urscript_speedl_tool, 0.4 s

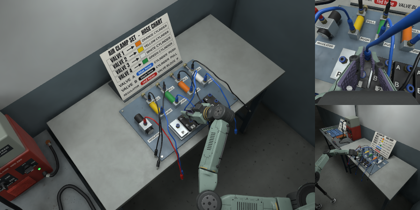R 82 1287 680, -58 70 42, 59 0 81, 14. Base. Camera 2236, -4 87 49, 100 5 0

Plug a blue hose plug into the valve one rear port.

speedl(in_tool([-0.015, -0.001, 0.015, 0.00, 0.00, 0.00]), a=5)
rq_move(255)
set_base([0.000, 0.000, 0.000])
